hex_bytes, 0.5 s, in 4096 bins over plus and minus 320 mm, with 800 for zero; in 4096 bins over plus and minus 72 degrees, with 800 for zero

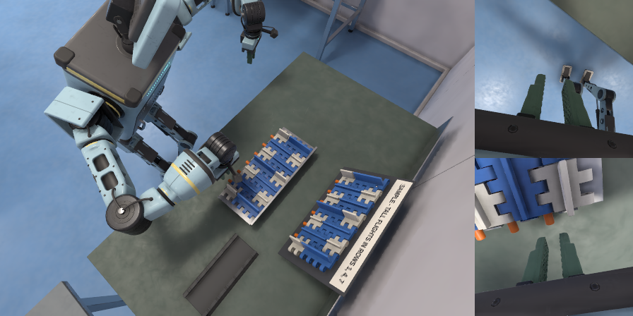R -53 887 359, 0 100 0, -66 0 -75, 17. L 53 831 873, 0 100 0, -36 -1 -93, 24. Base. Camera 962, -1 90 43, 100 1 0

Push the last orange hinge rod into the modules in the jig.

6B7805691800800800C88800800800800800800C86800800800
